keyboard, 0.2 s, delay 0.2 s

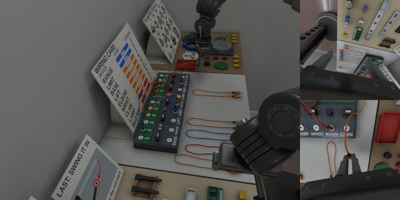R 201 636 1039, -4 100 0, -2 0 100, 12. L 172 495 339, 10 91 41, -97 0 23, 100. Base. Camera 739, -5 63 78, 100 8 0

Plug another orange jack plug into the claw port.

R> a13 r5 s7 e3 j8 x12
